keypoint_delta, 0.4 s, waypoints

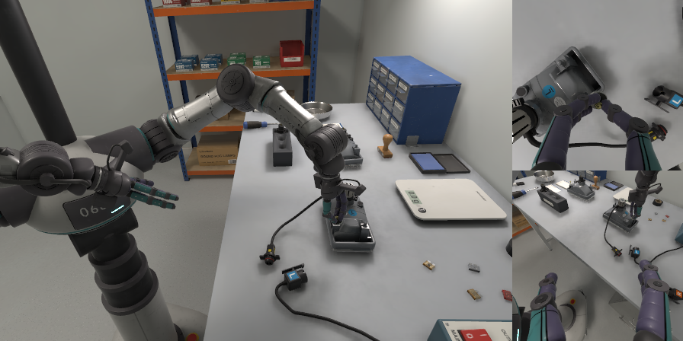R -186 305 416, 65 61 45, 65 -13 -75, 83, tips 0 -50 96, 8 49 97, -8 49 97. L 151 431 472, 19 98 -10, -72 7 -69, 4, tips 0 9 96, 8 -3 96, -8 -10 97. Camera 528, -3 54 84, 100 5 0

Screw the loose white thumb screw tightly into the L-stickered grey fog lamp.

R500500500 L500499509479502512471505507t500496498i500503499m500504499
